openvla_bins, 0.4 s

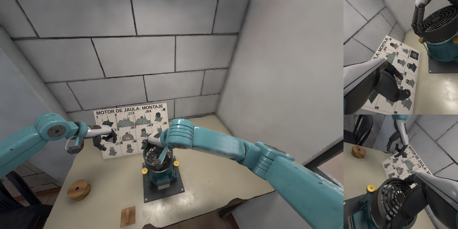R -59 163 485, 0 78 63, -69 -46 56, 96, tips 15 -21 118, 21 112 120, 4 112 122. L -289 139 530, -1 78 63, -56 52 -64, 20, tips 15 -23 124, 15 -71 126, 6 -44 74. Base. Camera 1430, 0 -78 -63

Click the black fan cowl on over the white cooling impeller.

131 132 131 125 130 126 255 128 128 128 128 128 128 128 128 128 128 128 128 128 128 128 52 128 128 128 128 128 128 128 128 128 128 128 128
